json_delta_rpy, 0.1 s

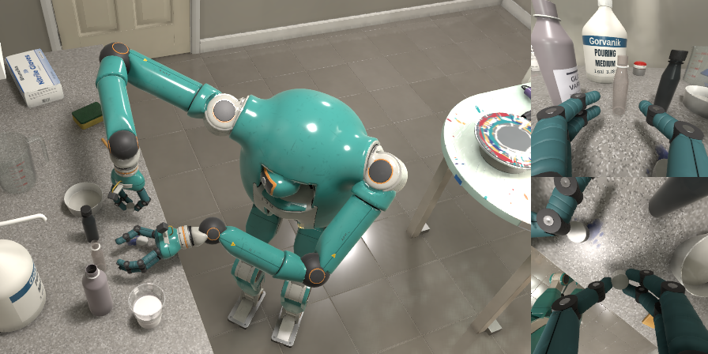R 352 -373 59, 1 0 -100, 8 -100 0, 13, tips 0 -17 145, 12 16 146, -12 11 146. L 494 -310 60, 59 -79 -15, -80 -60 1, 53, tips 0 36 146, 12 -34 147, -12 -34 147. Camera 1098 207 1246, -64 -18 -75, -38 92 10

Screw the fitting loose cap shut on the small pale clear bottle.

{"right": {"position": {"x": 8.3, "y": 0.3, "z": 21.8}, "rotation": {"roll": -0.1, "pitch": 0.1, "yaw": 8.8}, "grip": 0.00}, "left": {"position": {"x": 1.7, "y": -2.1, "z": -0.4}, "grip": 0.43}}
